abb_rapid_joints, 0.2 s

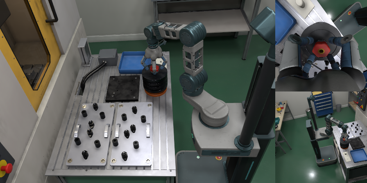R joints 50 -7 -2 118 0 65 -137, 380 -335 178, 0 0 -100, -4 100 0, 70, tips 0 -44 157, 44 0 157, 0 44 157, -44 0 157. Torso joints 590. Base. Camera 304 899 1203, 11 -70 -70, -99 -7 -9
MoveAbsJ [50.4,-6.5,-2.3,117.9,0.1,64.6,-136.5], vmax, fine, tool0;
g_MoveTo 69.8;
Set_thumb [0.0,-44.5,157.2];
Set_index [44.4,0.0,157.4];
Set_middle [0.0,44.3,157.1];
Set_ring [-44.5,0.0,156.9];
Set_torso [590.1];
Set_base [0.0,0.0,0.0];

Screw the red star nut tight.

MoveAbsJ [50.9,-7.3,-2.3,118.0,0.1,64.6,-139.7], vmax, fine, tool0;
g_MoveTo 69.6;
Set_thumb [0.0,-44.4,157.3];
Set_index [45.3,0.0,157.4];
Set_middle [0.0,44.8,157.0];
Set_ring [-45.1,0.0,156.8];
